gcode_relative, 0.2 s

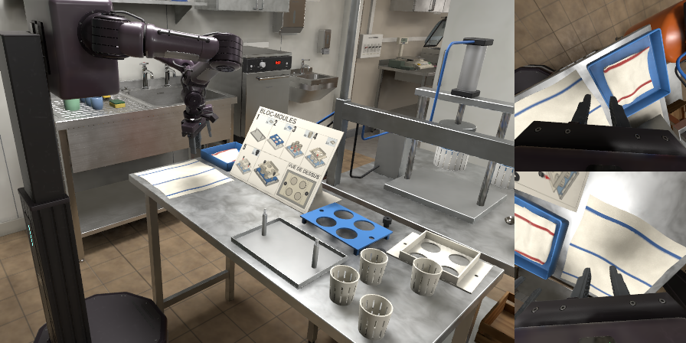R 421 -64 984, 13 12 -98, -84 -52 -18, 32. L 544 58 983, 18 -10 -98, 84 -50 21, 32. Base. Camera -347 -1293 1501, 61 69 -39, 76 -65 4

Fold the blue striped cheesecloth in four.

T1 G91 G1 X-34.5 Y0.5 Z-2.8 A-1.9 B-0.3 C7.5 S32.4
T2 G91 G1 X-5.0 Y-6.7 Z-4.0 A3.0 B-1.2 C-7.6 S32.4
